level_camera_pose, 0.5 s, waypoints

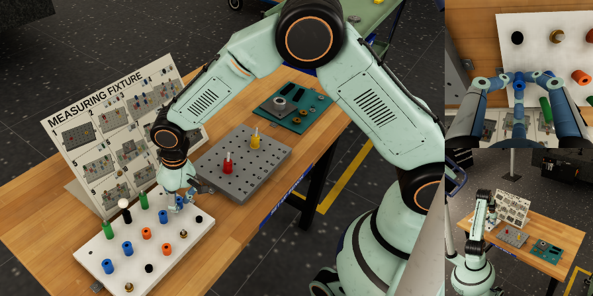R -104 734 575, 0 100 0, -94 0 -34, 20, tips 0 -17 147, 16 9 147, -16 10 147. Base. Camera 1619, 1 69 73, 100 -1 0
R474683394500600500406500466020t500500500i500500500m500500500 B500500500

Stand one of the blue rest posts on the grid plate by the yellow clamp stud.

R474678394500600500406500466003t500507497i492495496m507496496
